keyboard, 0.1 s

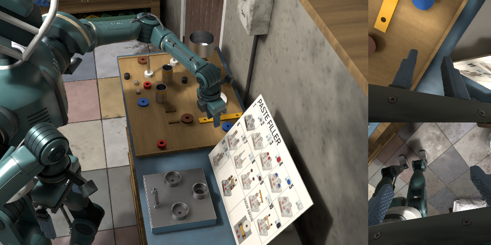R -227 838 567, 0 100 0, -30 0 -95, 110. L 134 1108 1124, 15 98 9, 48 1 -88, 35. Base. Camera 1227, 2 71 71, 100 -3 0

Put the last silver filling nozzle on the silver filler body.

L> d17 f2 w16 q2
